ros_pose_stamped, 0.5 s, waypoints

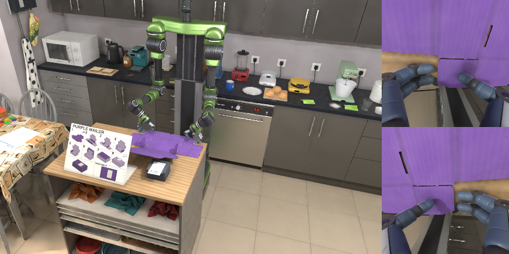R 406 -182 4, 0 17 -99, 0 -99 -17, 39, tips 0 -29 130, 12 27 130, -12 28 130. L 408 178 4, 0 -17 -98, 0 -98 17, 39, tips 0 29 129, 12 -28 130, -12 -27 130. Base. Camera 2192 637 1249, -82 -22 -52, -28 96 4
right_pose: {position: {x: 0.4058, y: -0.1818, z: 0.0037}, orientation: {x: -0.996, y: 0.001, z: -0.001, w: 0.085}}
right_gripper: {position: 0.0393}
right_thumb: {thumb_x: 0.0000, thumb_y: -0.0289, thumb_z: 0.1297}
right_index: {index_x: 0.0115, index_y: 0.0272, index_z: 0.1304}
right_middle: {middle_x: -0.0115, middle_y: 0.0277, middle_z: 0.1303}
left_pose: {position: {x: 0.4083, y: 0.1783, z: 0.0035}, orientation: {x: 0.996, y: -0.003, z: -0.001, w: 0.087}}
left_gripper: {position: 0.0394}
left_thumb: {thumb_x: 0.0000, thumb_y: 0.0290, thumb_z: 0.1289}
left_index: {index_x: 0.0115, index_y: -0.0276, index_z: 0.1300}
left_middle: {middle_x: -0.0115, middle_y: -0.0275, middle_z: 0.1300}
base: {forward: 0.0000, left: 0.0000, turn_left: 0.000}

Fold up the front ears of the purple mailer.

right_pose: {position: {x: 0.4064, y: -0.1724, z: 0.0016}, orientation: {x: -0.996, y: 0.002, z: 0.000, w: 0.085}}
right_gripper: {position: 0.0406}
right_thumb: {thumb_x: 0.0000, thumb_y: -0.0290, thumb_z: 0.1297}
right_index: {index_x: 0.0115, index_y: 0.0290, index_z: 0.1309}
right_middle: {middle_x: -0.0115, middle_y: 0.0282, middle_z: 0.1308}
left_pose: {position: {x: 0.4079, y: 0.1689, z: 0.0019}, orientation: {x: 0.996, y: -0.002, z: -0.002, w: 0.087}}
left_gripper: {position: 0.0403}
left_thumb: {thumb_x: 0.0000, thumb_y: 0.0288, thumb_z: 0.1287}
left_index: {index_x: 0.0115, index_y: -0.0279, index_z: 0.1303}
left_middle: {middle_x: -0.0115, middle_y: -0.0281, middle_z: 0.1303}
